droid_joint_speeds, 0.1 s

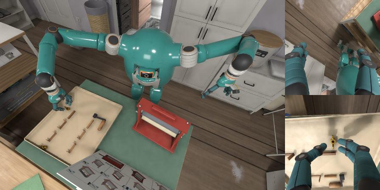R joints 88 100 -74 104 101 -79 -143, 450 -440 47, 0 0 -100, -98 22 0, 29, tips 0 -24 145, 12 22 147, -12 23 146. L joints 114 137 -73 136 -62 98 -38, 240 420 182, 0 0 -100, 42 -91 0, 126, tips 0 75 145, 12 -74 147, -12 -74 147. Torso joints 425. Base. Camera 777 82 782, -58 -9 -81, -21 98 5

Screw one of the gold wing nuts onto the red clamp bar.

[-0.05, -0.02, -0.02, -0.02, -0.03, 0.06, -0.01, 0.77, 0.000, 0.000, 0.000, 0.000, 0.000, 0.000, 0.000, 0.000, 0.000, 0.00, 0.00, 0.00, 0.00, 0.00, 0.00, 0.00, 0.00, 0.000, 0.000, 0.000, 0.000, 0.000, 0.000, 0.000, 0.000, 0.000, 0.000, 0.000, 0.000, 0.00]
